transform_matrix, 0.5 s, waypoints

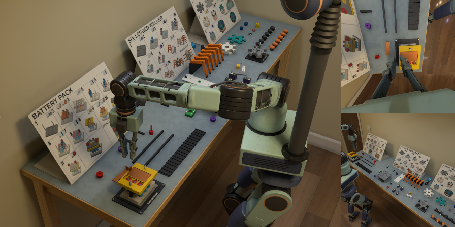R 469 260 159, 0 0 -100, -100 5 0, 16. Base. Camera 46 1272 1173, 21 -76 -61, -96 -27 1
matrix: -0.048 -0.999 0.001 0.469 -0.999 0.048 0.004 0.260 -0.004 -0.001 -1.000 0.159; gripper: 0.016
base: 0.000 0.000 0.000

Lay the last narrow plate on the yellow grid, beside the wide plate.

matrix: 0.536 -0.844 -0.004 0.488 -0.844 -0.536 0.004 0.230 -0.006 0.001 -1.000 0.135
